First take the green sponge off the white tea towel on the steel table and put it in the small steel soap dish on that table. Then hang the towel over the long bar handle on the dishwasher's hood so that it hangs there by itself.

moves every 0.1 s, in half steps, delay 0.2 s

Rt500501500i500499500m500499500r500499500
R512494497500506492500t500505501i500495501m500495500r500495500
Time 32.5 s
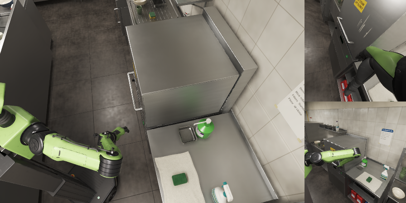C558 R438793366500600500554500584096t515488623i521606624m504606625r487607622e452694298

R531486490500514482500t500504501i500494501
R552472479498524467500t500505501i500495501m500495500r500495500
R573460463498536457500t500504501i500498500m500499500r500496500
R584450450495544454500t500511502i500495501m500498500
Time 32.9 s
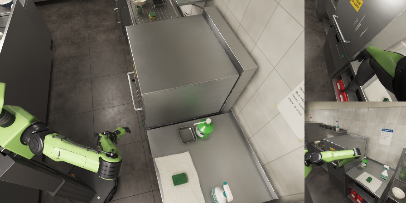C558 R441792365506600500558497581095t515492624i521601625m504602625r488602622e451695296

R587444443491548455500t500501500i499500500m500499500r500499500e486526470
R576448450493544463500t500507501i500496501m500497500e473552457
R558462467494534475500t500497499i500501499m500499500e462578446
R541472473496526484500t500497499i500501499m500499500
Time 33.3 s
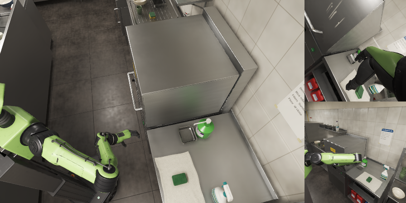C558 R461780354538592488577476559085t515498625i521597626m504600625r488599622e447703286

R537472474497522486500i500503499
R537472476497522486500
R553464472498532482500
R576452458499548480500
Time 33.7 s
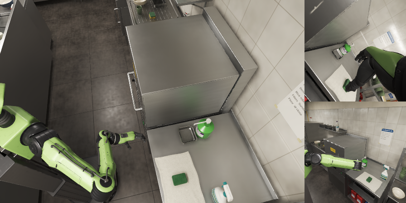C558 R470775348545587478584468544087t515496624i521598625m504599625r488599622e441715278

R592444448501560479500
R597442443505564480500
R601442442510566483500
R603442443516566488500
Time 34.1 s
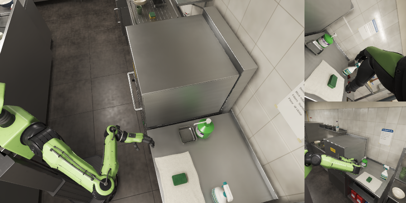C558 R486765339545581461589457513088t515495624i521599625m504599625r488599622e439725279

R604440445522566490500
R604438445529564491500
R599438442535560491500
R590440439541558492500
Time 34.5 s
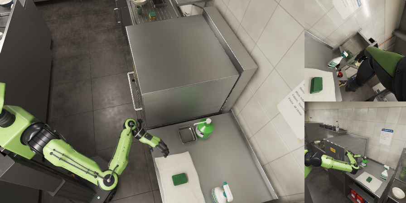C558 R504755328532583454583452471088t515495624i521599625m504599625r488599622e442732288

R580442439546556493500
R574444440549552492500
R568446442551546489500
R562450443552542487500
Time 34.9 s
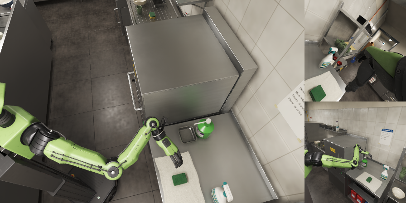C558 R524742316516595473555468423088t515495624i521599625m504599625r488599622e448730301

R550460453546534486500
R536472464536526489500
R521484478522516490500
hold
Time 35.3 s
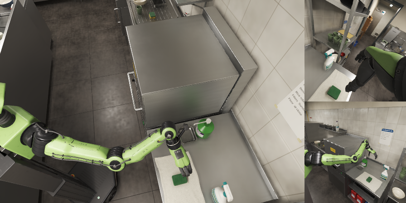C558 R536733307519598502530496405088t515495624i521599625m504599625r488599622e453719309

R502496500
hold
hold
R500500498500500500500
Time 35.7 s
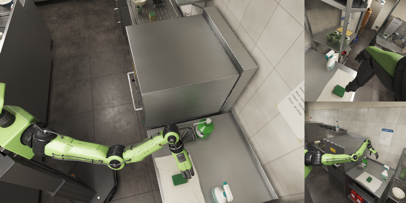C558 R538731305522597508525502403088t515495624i521599625m504599625r488599622e454715310

hold
R500504500
R499510502e500510500
R499518502e500520500
R498524500e500526500
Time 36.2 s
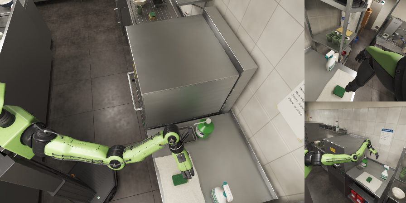C558 R538732305522597508525502403088t515495624i521599625m504599625r488599622e454715310

R500530500e500530500
R500536500e500536500
R498542500e500542500
R498548500e500546500
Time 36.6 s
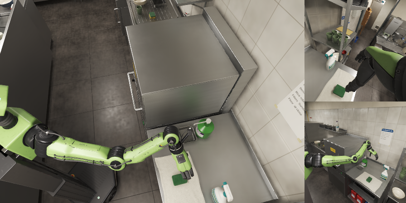C558 R538736305522597508525502403088t515495624i521599625m504599625r488599622e454720310

R498554500e500548500
R500556500e500548502
R498552500e500548500
R498548500e500546500
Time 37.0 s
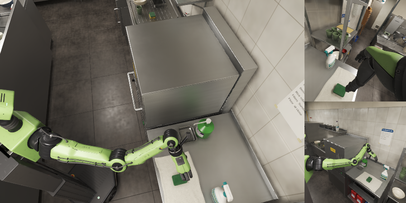C558 R538747305522597508525502403088t515495624i521599625m504599625r488599622e454730310

R498546500e500546500
R498548499e500546500
R498546499e500546500
R498546499e500546500
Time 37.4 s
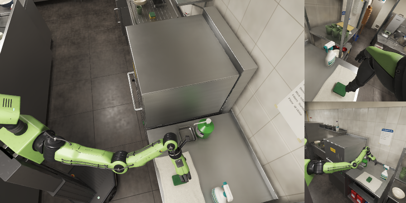C558 R538756305522597508525502403088t515495624i521599625m504599625r488599622e454740311

R498546500e500546500
R498546500e500546500
R498548500e500546500
R498548500e500546500
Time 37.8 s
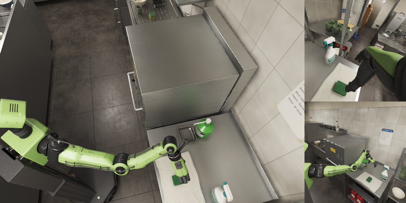C558 R538768305522597508525502403088t515495624i521599625m504599625r488599622e454750310

R498546500e500546500
R498546500e500546500
R498546499e500546500
R498548499e500546500
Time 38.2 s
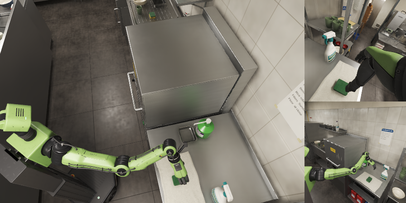C558 R538776305522597508525502403088t515495624i521599625m504599625r488599622e454760311

R498548500e500546500
R498548500e500546500
R498548500e500546500
R498548500e500546500
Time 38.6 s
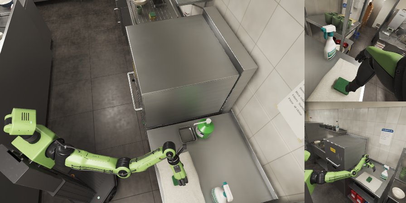C558 R538786305522597508525502403088t515495624i521599625m504599625r488599622e454770311

R498546500e500546500
R498546499e500546500
R498546499e500546500
R498546500e500546500
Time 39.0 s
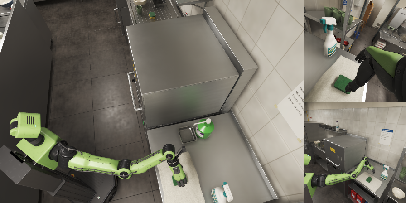C558 R538798305522597508525502403088t515495624i521599625m504599625r488599622e454780311

R498546500e500546500
R498548500e500546500
R498548500e500546500
R498546500e500546500
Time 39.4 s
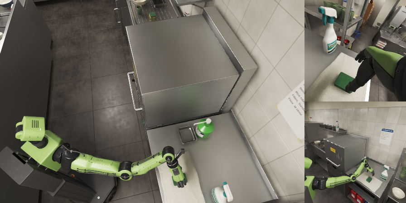C558 R538807305522597508525502403088t515495624i521599625m504599625r488599622e454790311

R498546500e500546500
R498546499e500546500
R498546499e500546500
R498540499e500544500
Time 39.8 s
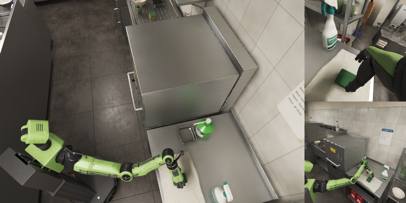C558 R538817305522597508525502403088t515495624i521599625m504599625r488599622e454800311

R498534500e500540498
R498526500e500530500
R500520500e500520500
R500512500e500512500
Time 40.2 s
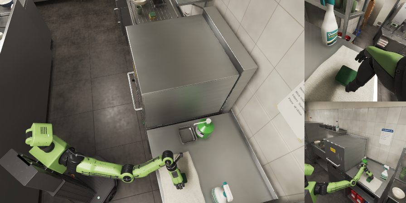C558 R538826305522597508525502403088t515495624i521599625m504599625r488599622e454810310

hold
hold
hold
R501510504493500496500t500506500i500494500m500495500r500495500
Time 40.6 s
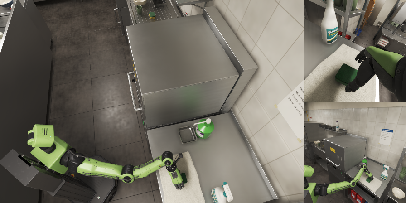C558 R538829305522597508525502403088t515495624i521599625m504599625r488599622e454813310

R500522508485500491500
R500538510486502493500m500495500r500495500
R501546506489502497500t500504500i500497500m500498500
R500544502494502500500t499500500i500499500
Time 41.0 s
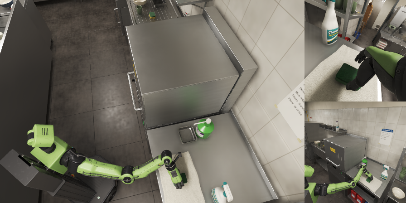C558 R538831306525597503525496403079t515500624i521594625m504595625r488595622e454815309

R500534502496502501500t500499500m500499500
R500518502t500499500
R500506500
hold
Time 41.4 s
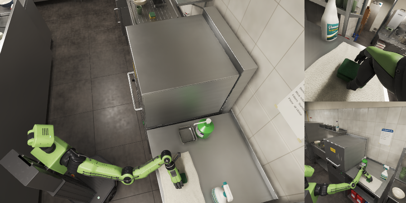C558 R538840306526596497524491403075t515501624i521592625m504593625r488593622e452820309

Rt500505500i500494500m500496500r500496500
Rt500512500i500487500m500488500r500488500
Rt500512500i500487500m500488500r500488500
Rt500511500i500494500m500489500r500489500
Rt500504500i500495500m500495500r500495500
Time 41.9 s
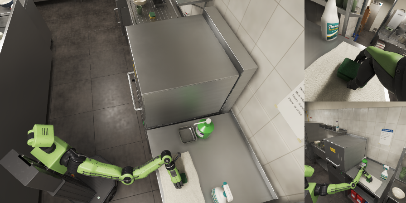C558 R538840306526596497524491403070t515504624i521589625m504590625r488591622e452820309

Rt500504500m500496500r500496500
hold
hold
Rt500505500
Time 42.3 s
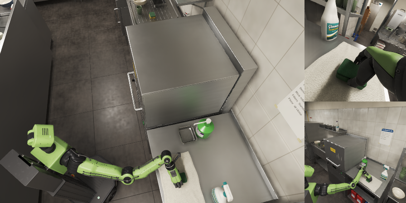C558 R538840306526596497524491403053t515510625i521579625m504579626r488579622e452820309

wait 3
Rr500494500
Rt500511499i500494500m500496499
Rt501518498i500490499m500494499
Rt501519498i500490499m500494499
Rt500518497i500490498m500493499r500495499
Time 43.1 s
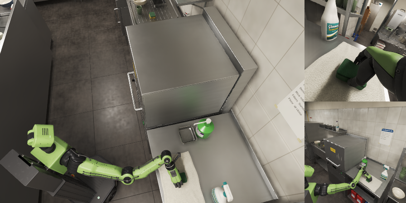C558 R538840306526596497524491403051t516512625i521578625m504578626r487576622e452820309

Rt500512498i500493499m500494499r500493499
Rt499507499r500493499
Rt499504500i500497500m500496500r500493500
Rt499503500
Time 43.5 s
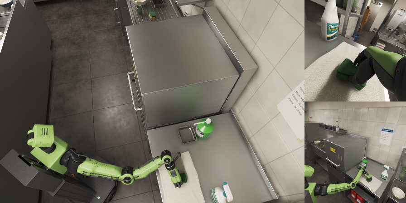C558 R538840306526596497524491403037t516521624i521572625m504574625r487574622e452820309

Rt499503499
Rt499504499i500497500r500495499
Ri500498500
Rt499505500
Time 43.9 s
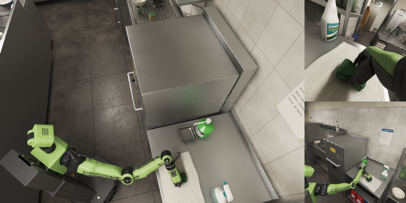C558 R538840306526596497524491403039t516518625i521572625m504572625r487570622e452820309

R500492502502500500500
R500472502505496503500
R502446508508488506500m500499500
R509420527513470509500t499507499
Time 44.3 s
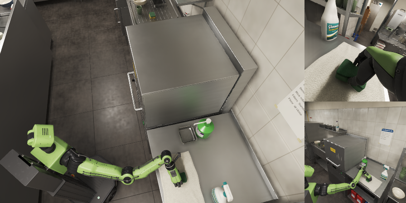C558 R538840306526596497524491403042t516514625i521572625m504571625r487568622e452820309

R515416552515452509500
R522430581512440505500i500498500
R527452600506436500500
R532468612501438496500t499506500
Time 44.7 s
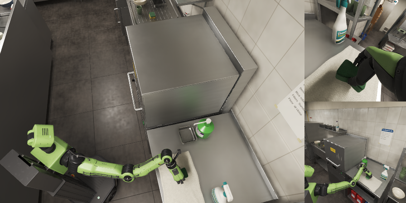C558 R539828310521597508538499408043t516513625i521572625m504572626r487568622e455812313

R533480615500444492500
R531488618499448488500
R531494618497452486500
R529500618496454483500
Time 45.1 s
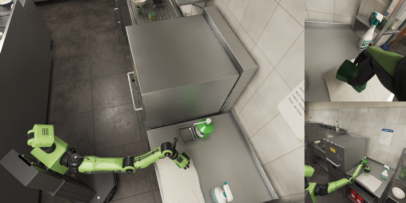C558 R546818334514597520577501437044t516513625i521572626m504572626r487568622e456808325

R529506618495458481500
R529512618497460478500
R529520616499464478500
R527530611500468475500
